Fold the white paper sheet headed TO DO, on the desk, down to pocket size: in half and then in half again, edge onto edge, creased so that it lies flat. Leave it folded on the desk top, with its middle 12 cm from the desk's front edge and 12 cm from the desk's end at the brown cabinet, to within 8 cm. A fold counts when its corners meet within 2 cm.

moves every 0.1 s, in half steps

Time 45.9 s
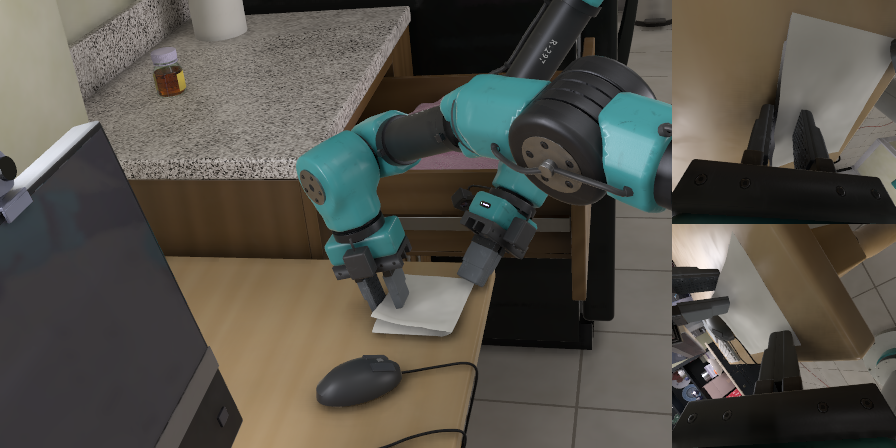C528 R523672528442568455553573542000 L495672518525597492592474470024

R502468506500498497540 L501474502498498501500
R504452512504492495540 L509466498501492504500
R507448520510484493540 L515466494502484506500
R511444524513478491540 L521464492502476509500
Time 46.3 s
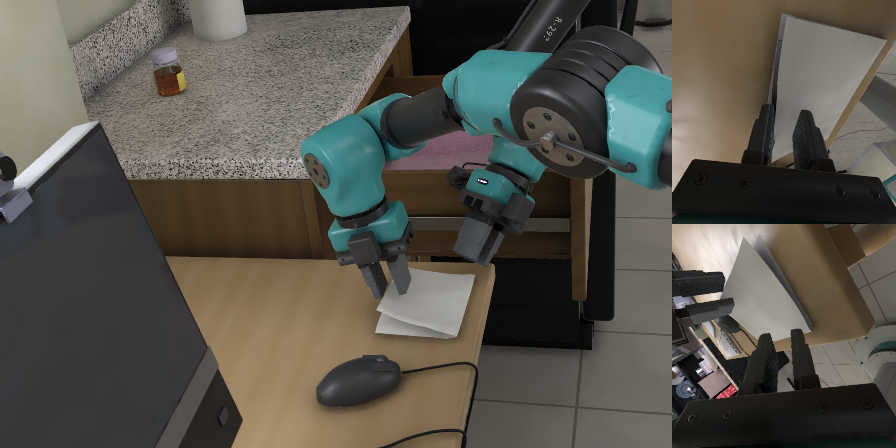C528 R524663531447571454553570548022 L497665518523597494594477476024

R514444529515474487540 L528468494501470512476
R518440534517472485540 L530474497500466510500
R518440539518470484540 L527484500499466508500
R524438547518474484540 L521494505499466506500
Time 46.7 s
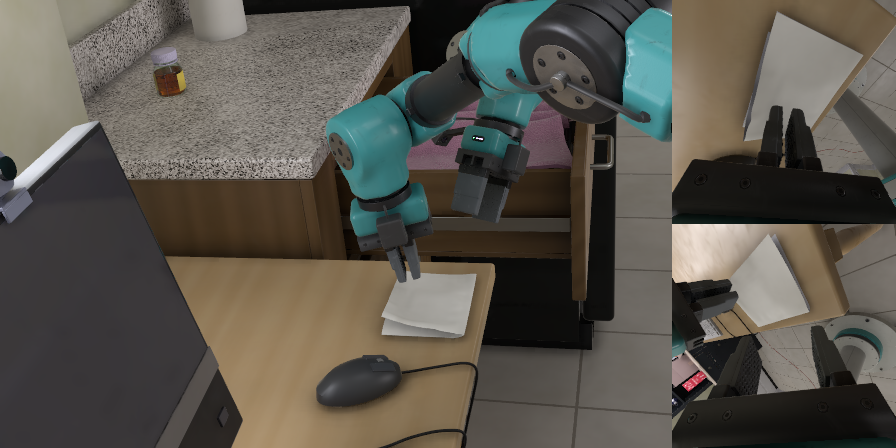C528 R528651538465581454547558566058 L503660517516599499599484500003

R529434553518480487536 L519498509498464504500
R536432563516484488500 L520500510498464504500
R541430569519486489500 L522500509496464505500
R543432575519486489500 L519500509496464505500
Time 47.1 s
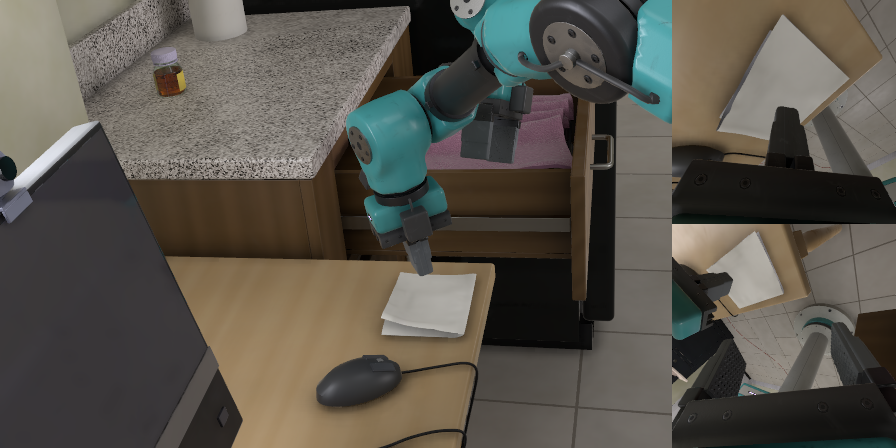C528 R536636551478590461543544579094 L507660519513599501595487527000

R543438578517488490500 L517500510498464504500
R542448584518490491500 L519500509498464504500
R542454591518490491500 L520500510498464504500
R542456594518490491500 L520500510496464505500
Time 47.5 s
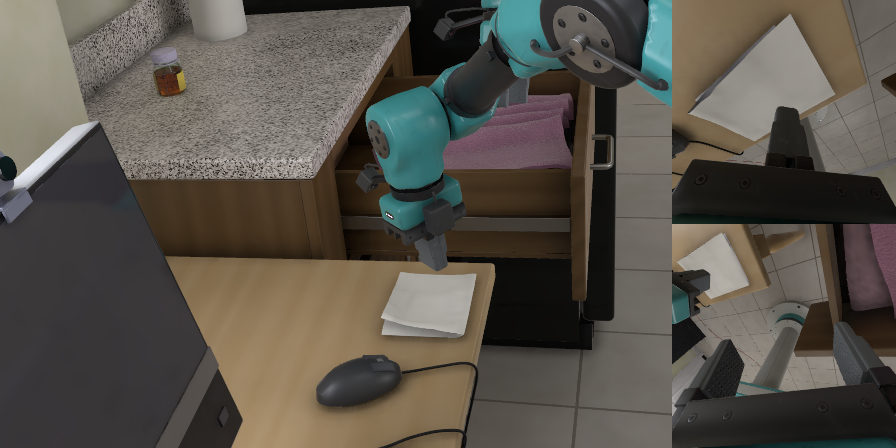C528 R545624570488595472538530587094 L511660521510600502585491553000

R540464588518492491500 L519500509496464505500
R525478554 L520500507498466504500
R508492521506498498500 L519500509498464504500
L519498509496464505500
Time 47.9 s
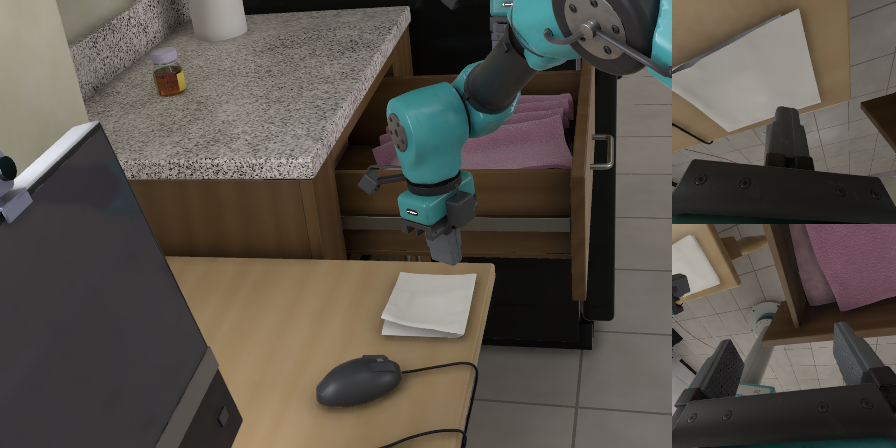C528 R550618582492598481536521591094 L516660523506600502567495574000

R499502498500500500500 L519500509498464504500
L519500509498464504500
R500500500 L519500509496464505500
L519498509496466505500
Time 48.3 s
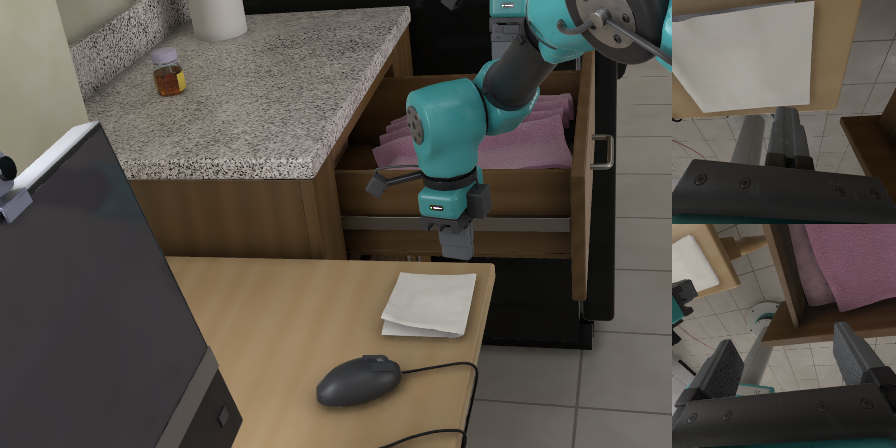C528 R550618582492598481536521591094 L520660525502600501545498589000

L518500507498468504500
L511500504500478503500
L504500502
hold
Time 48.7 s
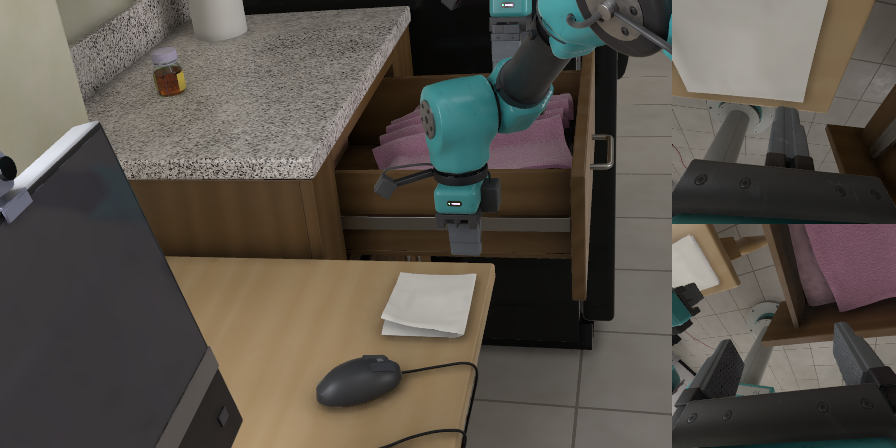C528 R550618582492598481536521591094 L522660526500600500530500595000

hold
L488506459500498500500
L475510419500494500500
L469512404500492500500
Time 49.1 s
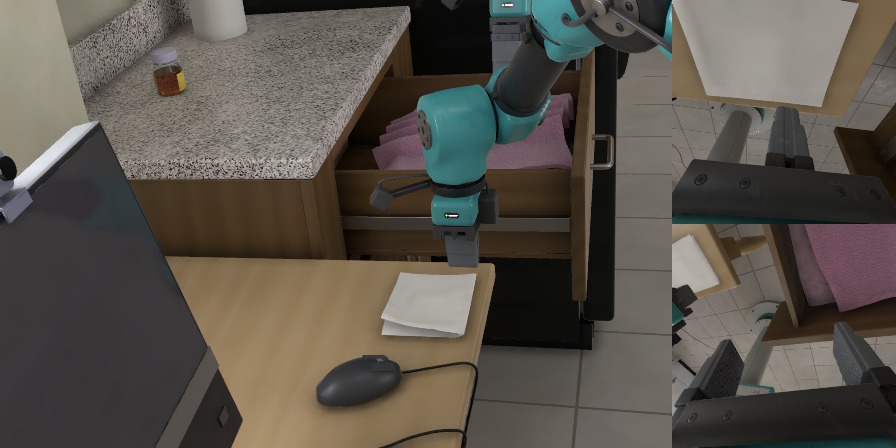C528 R550618582492598481536521591094 L520661518500600500528500596000

L472514409500492500500
L475520419499494498500
L481526437499496498500
L488534464500496500500
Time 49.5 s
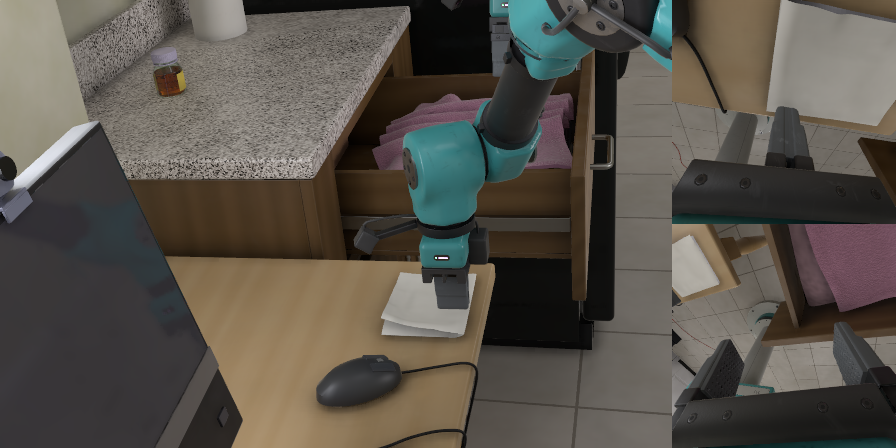C528 R550618582492598481536521591094 L515665501500600500524500597000

L495540479
L498534494
L499526498
L500520500
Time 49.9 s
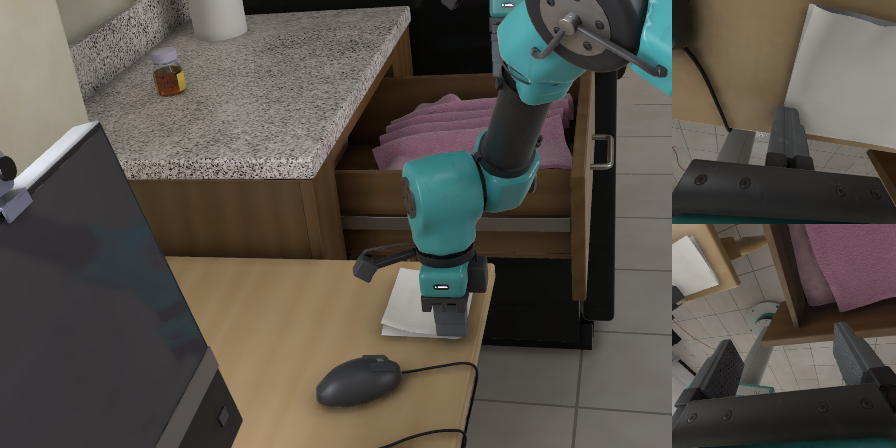C528 R550618582492598481536521591094 L514672498500600500522500597000

L500516500
L500510500
L502506499
L502492499
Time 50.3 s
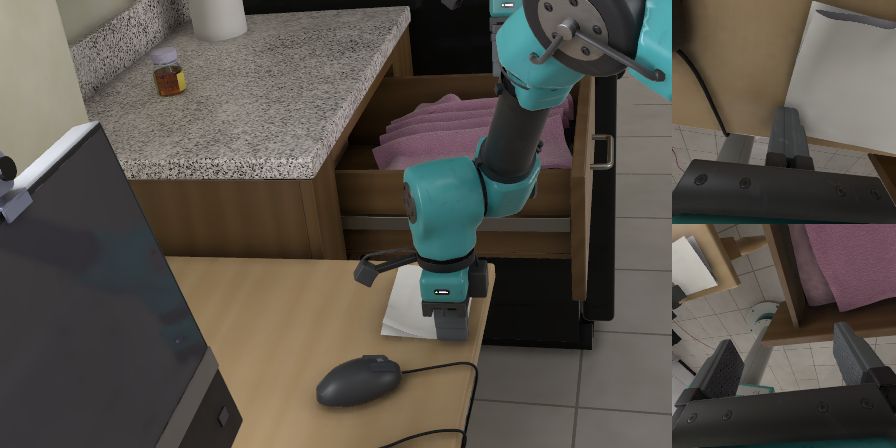C528 R550618582492598481536521591094 L514674498500600500522500597000

L500472500
L491458502
L479458505
L466476511
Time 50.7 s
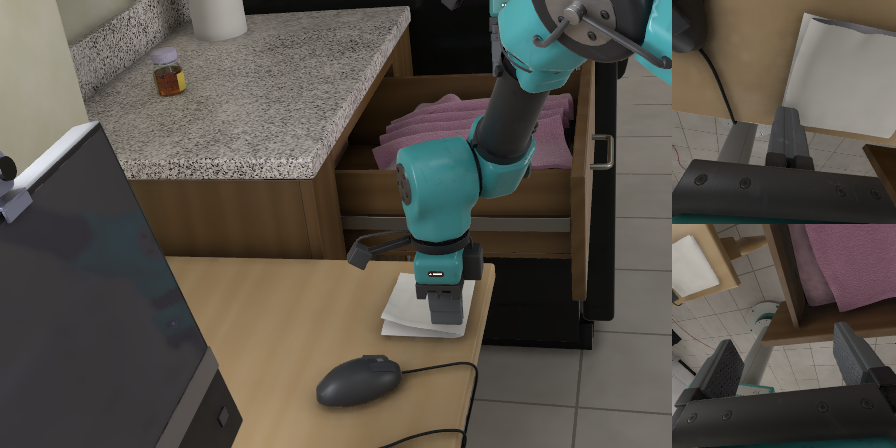C528 R550618582492598481536521591094 L512666498500600500523500597000

L455494513
L464518509
L482534506
L494536502
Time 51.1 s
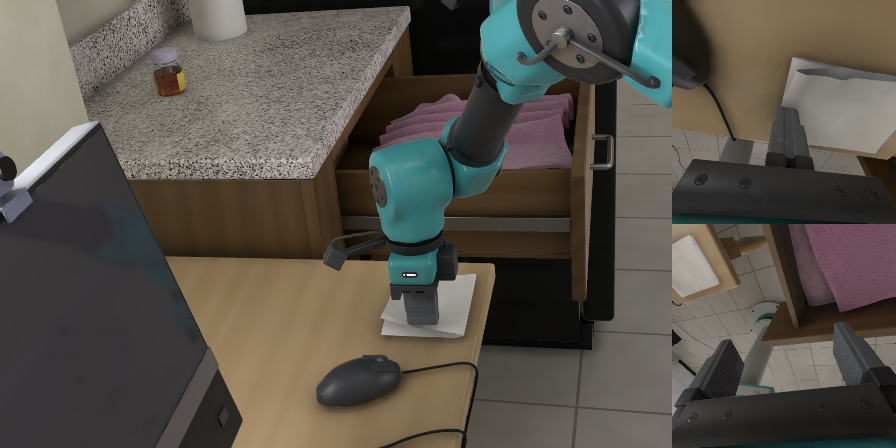C528 R550618582492598481536521591094 L505669500500600500522500597000

L500532500
L500522500
L500516500
L500510500
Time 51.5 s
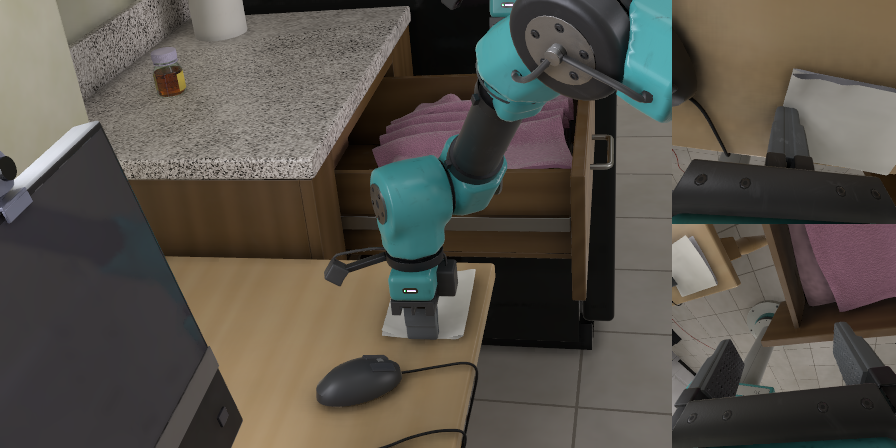C528 R550618582492598481536521591094 L504674500500600500522500597000

L500506500
L500492500
L500474500
L492458503
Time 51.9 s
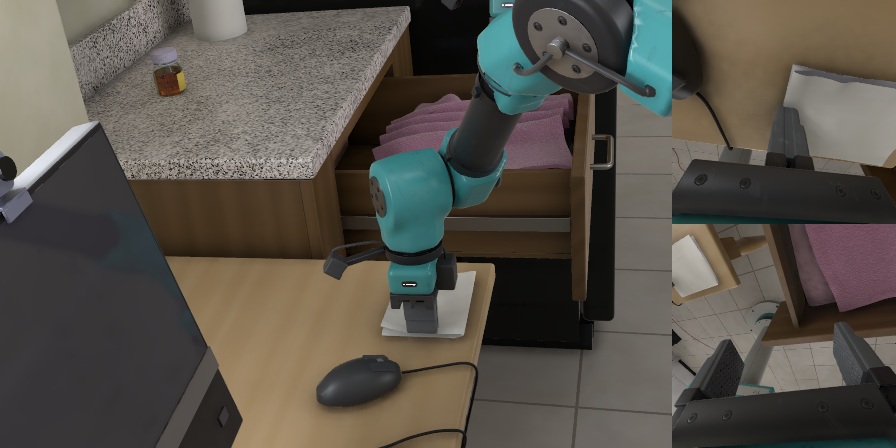C528 R550618582492598481536521591094 L504670500500600500523500597000

L481456504
L464474509
L457496512
L469520508
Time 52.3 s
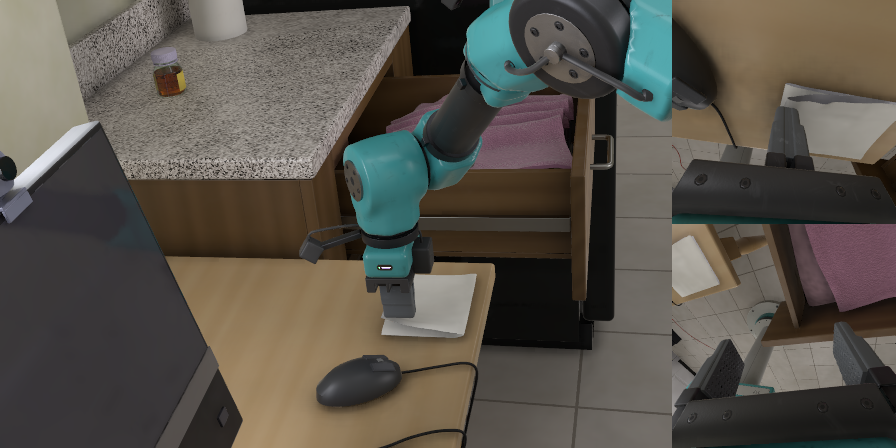C528 R550618582492598481536521591094 L497666502500600500522500597000

L484534505
L494536502
L498530501
L500524500
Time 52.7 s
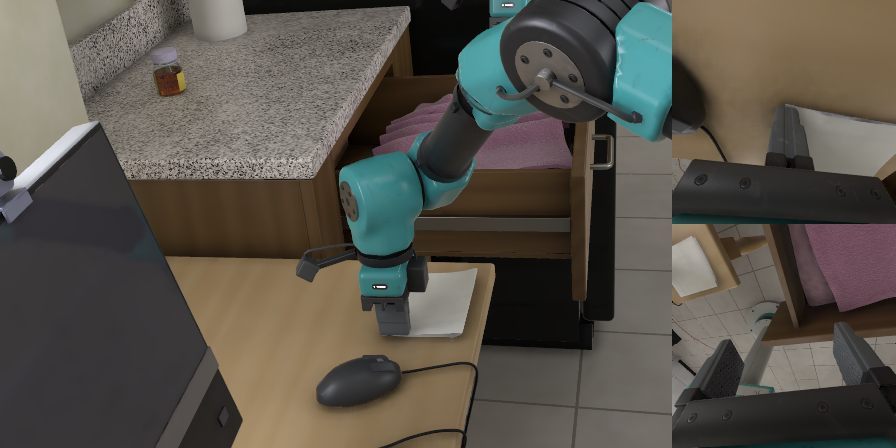C528 R550618582492598481536521591094 L496673503500600500522500597000

L500516500
L500510500
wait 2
L500496497
L500482497
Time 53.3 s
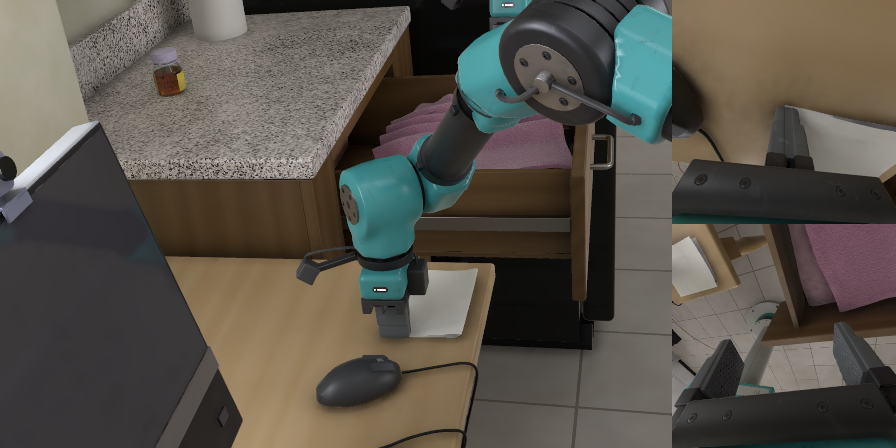C528 R550618582492598481536521591094 L496673503500600500522500597000

L500464497
L502450496500500500540
L505434486500500500540
L511422477500500500540
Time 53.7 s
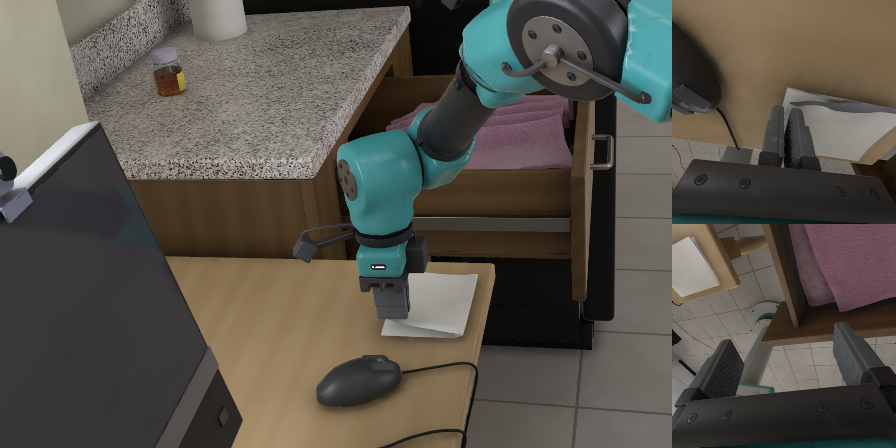C528 R550618582492598481536521591094 L496663501500600500522500597010

L518418464500500500540
L526416454500500500540
L529422441499500498540
L531428430499500498540
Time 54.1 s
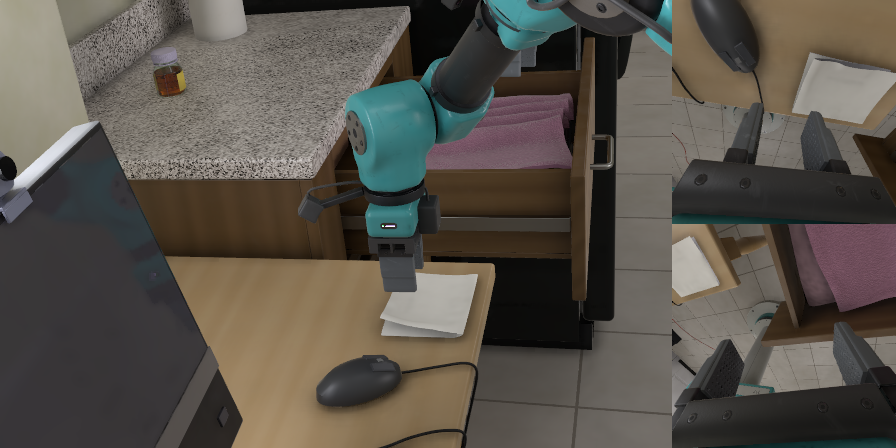C528 R550618582492598481536521591094 L501645491500600500523500597046

L529436424500500500540
L527444428500500500539
L517466453
hold
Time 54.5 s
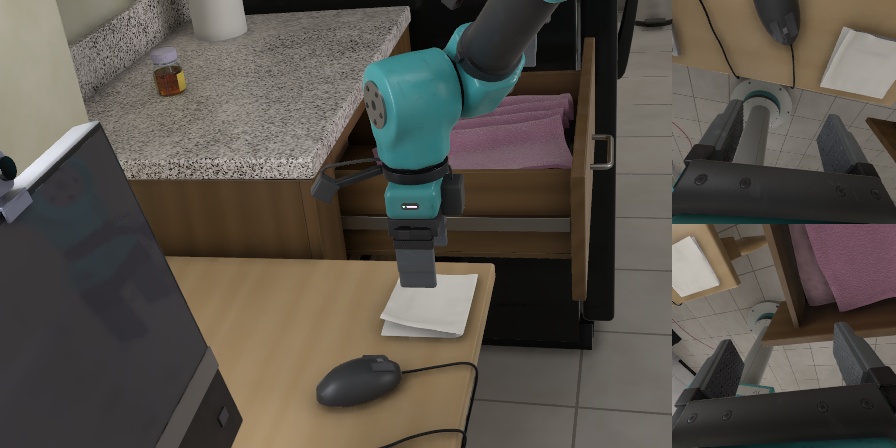C528 R550618582492598481536521591094 L507633477500600501522499597082

hold
hold
hold
hold
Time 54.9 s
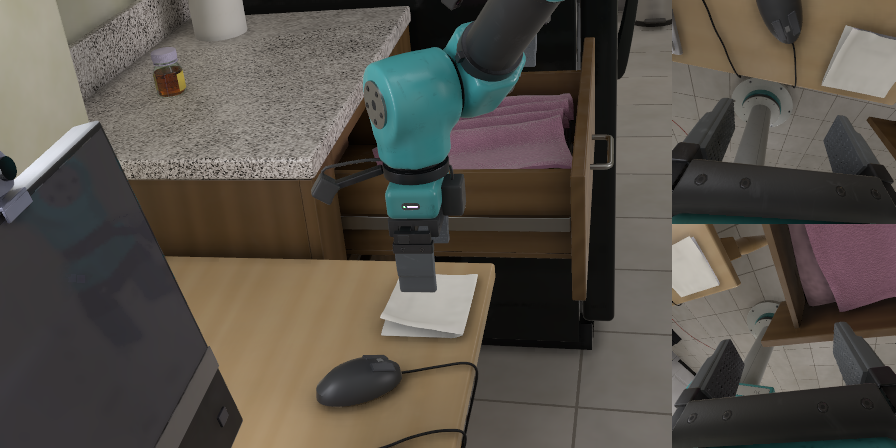C528 R550618582492598481536521591094 L507634477500600500522500597094

hold
hold
hold
hold
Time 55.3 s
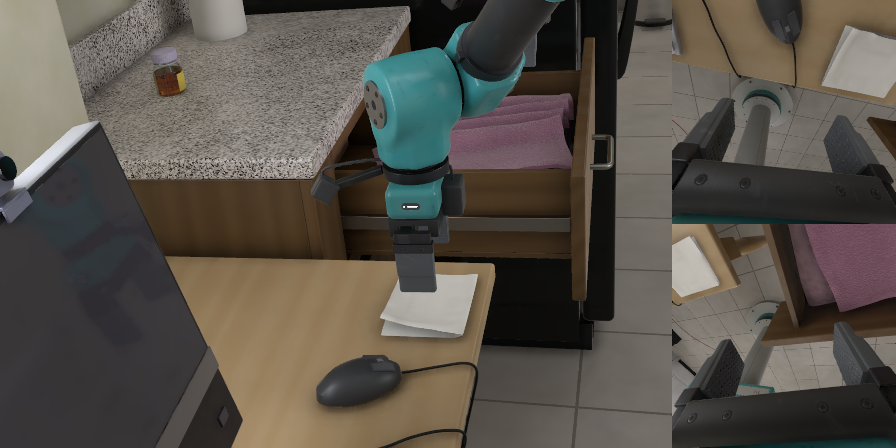C528 R550618582492598481536521591094 L507634477500600500522500597094

hold
hold
hold
hold
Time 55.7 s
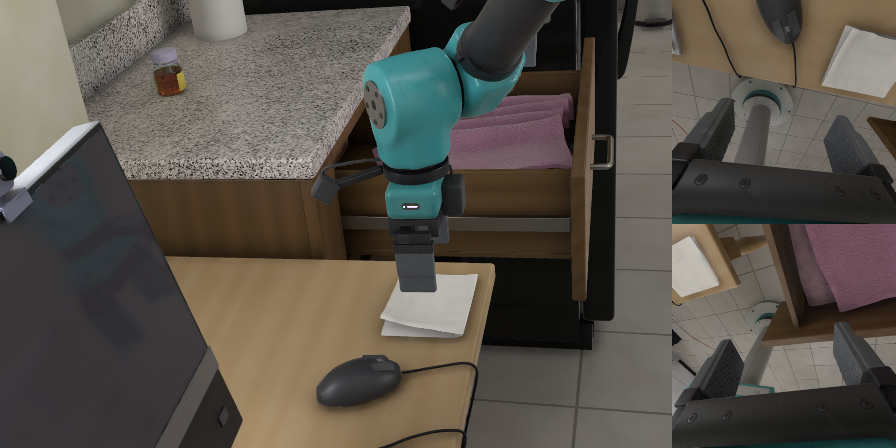C528 R550618582492598481536521591094 L507634477500600500522500597094

done
